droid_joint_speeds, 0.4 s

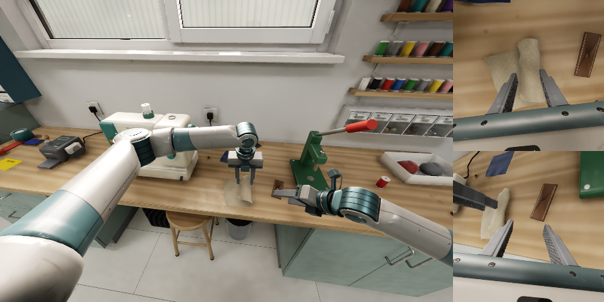R joints 44 58 -56 136 -135 63 -97, 549 -172 66, 55 44 -70, 0 -85 -53, 64. L joints 83 16 -87 95 75 -87 80, 622 -17 60, 14 -5 -99, 0 -100 5, 47. Torso joints 629. Base. Camera 142 9 588, 79 9 -61, 11 -99 0

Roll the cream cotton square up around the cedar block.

[0.00, -0.01, 0.00, 0.00, 0.00, 0.01, 0.00, 0.50, -0.08, -0.09, -0.09, -0.03, -0.10, 0.00, 0.06, 0.69, 0.000, 0.000, 0.000, 0.000]
